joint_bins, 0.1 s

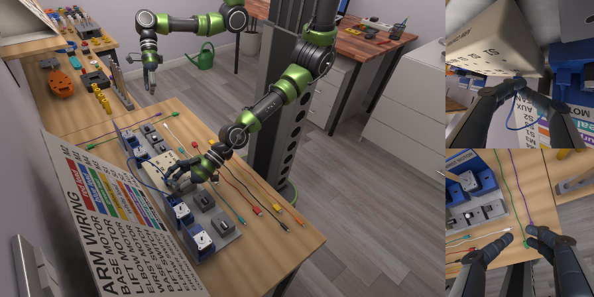R joints 17 -14 111 45 -91 87, 412 -227 955, 17 4 -98, -23 -97 -8, 20, tips 0 -19 146, 12 18 147, -12 18 147. L joints 2 -10 80 -41 -9 -65, 547 174 881, 67 -51 -53, 56 82 -8, 0, tips 0 5 142, 12 2 143, -12 -15 148. Torso joints 795. Base. Camera 721 663 1502, -43 -57 -70, -81 59 2

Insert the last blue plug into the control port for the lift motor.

128 128 128 128 128 128 41 128 128 128 128 128 128 128 128 128 129 128 127 128 129 127 0 128 128 128 128 128 128 128 128 128 128 128 128 128
